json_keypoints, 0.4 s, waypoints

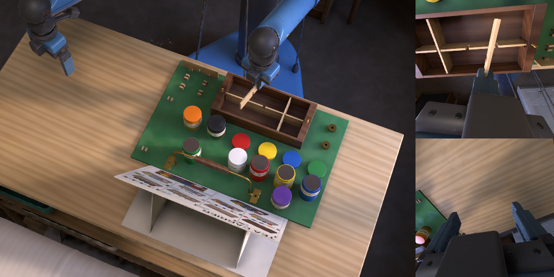R 602 -302 234, 0 0 -100, -20 -98 0, 94. L 343 188 121, -6 -1 -100, -16 -99 2, 3. Base. Camera 1191 489 1614, -38 -21 -90, -48 88 0
{"right": {"points": [601.8, -301.6, 353.5, 613.6, -246.2, 233.3, 590.3, -357.8, 233.7]}, "left": {"points": [350.4, 188.9, 240.4, 340.8, 176.7, 120.8, 344.4, 199.2, 120.4]}, "base": [0.0, 0.0, 0.000]}

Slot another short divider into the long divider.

{"right": {"points": [602.0, -301.6, 353.4, 613.7, -246.2, 233.2, 590.4, -357.8, 233.6]}, "left": {"points": [349.0, 221.6, 227.8, 339.9, 210.9, 108.2, 338.0, 230.8, 108.2]}, "base": [0.2, -0.1, 0.000]}
